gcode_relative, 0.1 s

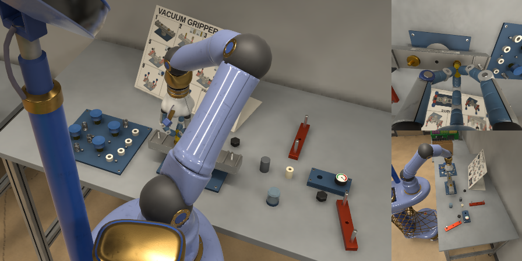R 455 39 141, 2 3 -100, 64 77 3, 7, tips 0 -10 145, 10 6 146, -11 6 146. Base. Camera -602 -137 1145, 73 9 -68, 13 -99 1

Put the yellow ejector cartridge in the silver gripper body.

G91 G1 X0.2 Y0.5 Z-1.5 A0.0 B0.0 C0.0 S20.8
